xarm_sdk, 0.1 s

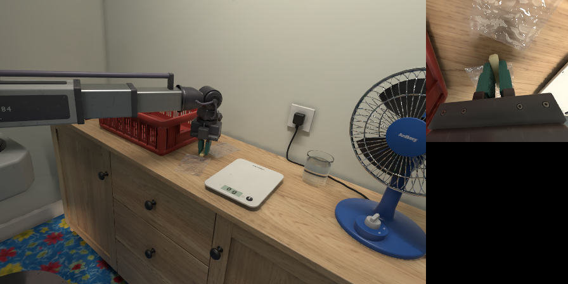R 581 -329 32, 0 0 -100, 33 -95 0, 11. Base. Camera -119 -761 427, 79 45 -40, 53 -84 10
arm.set_servo_cartesian([581.3, -328.9, 31.7, -180.0, 0.0, 19.0])
arm.set_gripper_position(96)
base.move(0.0, 0.0, 0.0)

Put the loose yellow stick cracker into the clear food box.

arm.set_servo_cartesian([581.3, -328.9, 60.7, -180.0, 0.0, 19.0])
arm.set_gripper_position(71)
base.move(0.1, 0.0, 0.0)
